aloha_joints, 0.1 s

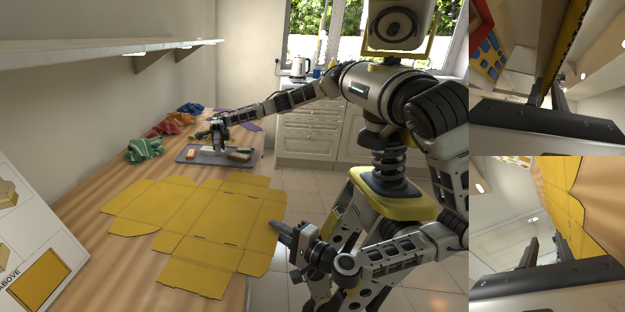R joints 48 47 -60 60 -32 79 -8, 491 -199 104, -1 98 -19, -9 -19 -98, 34. L joints -32 1 8 106 106 -56 -19, 322 117 1, 69 -73 0, 0 0 100, 19. Torso joints 449. Base. Camera 448 740 487, -2 -92 -40, -100 1 2
[-0.557, 0.012, 0.142, 1.849, 1.844, -0.976, -0.325, 0.17, 0.844, 0.818, -1.039, 1.053, -0.550, 1.386, -0.138, 0.31, 0.449, 0.000, 0.000, 0.000]

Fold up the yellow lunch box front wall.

[-0.502, 0.050, 0.169, 1.814, 1.860, -0.986, -0.289, 0.17, 0.844, 0.818, -1.039, 1.052, -0.550, 1.387, -0.139, 0.31, 0.449, 0.000, 0.000, 0.000]
